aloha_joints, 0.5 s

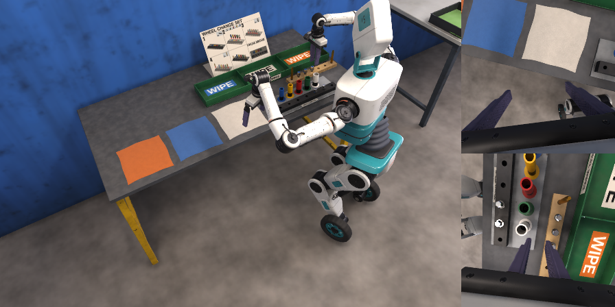R joints 112 45 -94 100 -72 99 -12, 448 -210 963, 0 0 -100, 93 -37 0, 33. L joints 120 76 -88 105 -80 107 -149, 414 410 1019, 21 0 -98, 0 -100 0, 128. Torso joints 257. Base. Camera -424 1416 2264, 47 -46 -76, -76 -64 -8
[2.096, 1.333, -1.541, 1.837, -1.403, 1.874, -2.608, 1.00, 1.958, 0.779, -1.635, 1.740, -1.259, 1.727, -0.209, 0.26, 0.257, 0.000, 0.000, 0.000]

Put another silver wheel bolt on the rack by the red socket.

[2.096, 1.333, -1.541, 1.837, -1.403, 1.875, -2.608, 1.00, 1.887, 0.834, -1.662, 1.618, -1.353, 1.705, -0.397, 0.26, 0.257, 0.000, 0.000, 0.000]
